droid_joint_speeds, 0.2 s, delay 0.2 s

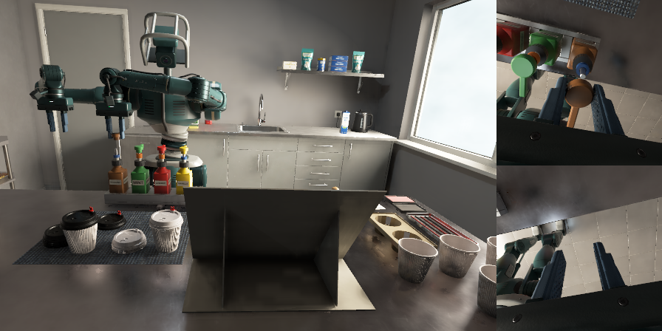R joints 115 95 -93 131 -77 108 38, 278 -380 262, 0 0 -100, 1 -100 0, 36. L joints 100 -7 -85 83 100 -96 91, 365 -128 260, 0 1 -100, 0 -100 -1, 31. Torso joints 505. Base. Camera 1456 287 467, -96 7 -27, 6 100 5

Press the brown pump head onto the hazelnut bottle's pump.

[0.00, 0.00, 0.00, 0.00, 0.00, 0.00, -0.01, 0.68, 0.00, -0.01, 0.00, -0.01, 0.00, 0.00, 0.00, 1.00, 0.000, 0.000, 0.000, 0.00]
